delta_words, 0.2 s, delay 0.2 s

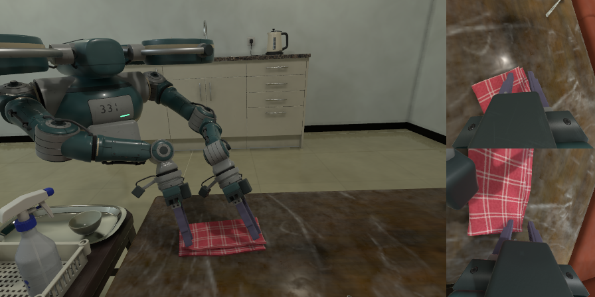R -105 428 528, 27 91 -32, 11 -36 -93, 31. L 66 430 546, 41 81 -42, -22 -36 -91, 31. Camera 468, -1 34 94, 100 4 0

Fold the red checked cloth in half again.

R left 4 up 29 near 13 tipnear 3 L left 11 up 24 near 10 tipnear 2 cw 5 tipright 1
